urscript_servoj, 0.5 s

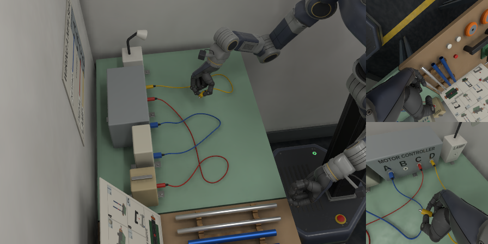R joints 19 35 -41 100 19 -101 85, 511 -82 87, 0 58 -82, 67 -61 -43, 2, tips 18 34 106, 18 58 108, 6 45 63, -10 43 56, -22 42 51. L joints 7 -25 50 134 52 -73 138, 339 394 135, 100 6 -2, 2 -9 100, 15, tips 17 -26 106, 17 -68 108, 7 -44 74, -10 -40 66, -21 -39 59. Torso joints 529. Base. Camera 713 1026 1306, -7 -63 -77, -99 14 -2
servoj([0.3304, 0.6128, -0.7105, 1.7402, 0.3299, -1.7662, 1.4826]) # right
rq_move(249) # right
set_thumb([0.018, 0.034, 0.106]) # right
set_index([0.018, 0.058, 0.108]) # right
set_middle([0.006, 0.045, 0.063]) # right
set_ring([-0.010, 0.043, 0.056]) # right
set_little([-0.022, 0.042, 0.051]) # right
servoj([0.1302, -0.4348, 0.8745, 2.3437, 0.9007, -1.2777, 2.4139]) # left
rq_move(216) # left
set_thumb([0.017, -0.026, 0.106]) # left
set_index([0.017, -0.068, 0.108]) # left
set_middle([0.007, -0.044, 0.074]) # left
set_ring([-0.010, -0.040, 0.066]) # left
set_little([-0.021, -0.039, 0.059]) # left
set_torso([0.529])
set_base([0.000, 0.000, 0.0000])

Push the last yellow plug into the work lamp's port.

servoj([0.4669, 0.7313, -0.5258, 1.4428, 0.4382, -1.7122, 1.4604]) # right
rq_move(254) # right
set_thumb([0.018, 0.037, 0.104]) # right
set_index([0.019, 0.052, 0.106]) # right
servoj([0.1311, -0.4366, 0.8728, 2.3429, 0.9009, -1.2753, 2.4133]) # left
rq_move(215) # left
set_ring([-0.010, -0.040, 0.065]) # left
set_little([-0.021, -0.040, 0.060]) # left
